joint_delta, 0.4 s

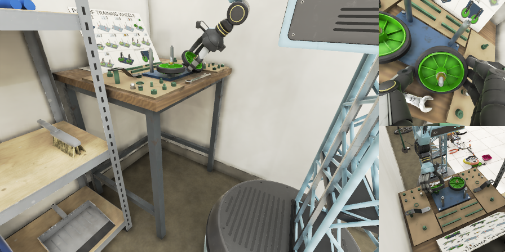R joints 17 43 -21 139 -42 -52 79, 572 -250 864, 69 -3 -72, 28 -91 30, 120, tips 0 -74 176, 30 63 178, 0 70 178, -30 64 178. Torso joints 531. Base. Camera 146 586 1012, 40 -78 -49, -88 -48 3

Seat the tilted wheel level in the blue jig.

R425460476483513657506485t500515502i500494501m500488501r500494501
